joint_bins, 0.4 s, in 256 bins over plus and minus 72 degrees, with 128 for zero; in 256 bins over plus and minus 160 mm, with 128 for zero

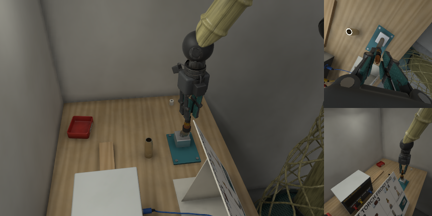R joints 144 -5 -20 124 36 -27 53, 588 -353 196, 0 -1 -100, -99 16 0, 20. Torso joints 750. Base. Camera 1077 177 785, -45 -63 -63, -83 56 4

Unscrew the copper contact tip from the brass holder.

126 123 125 128 138 125 147 0 128 128 128 128
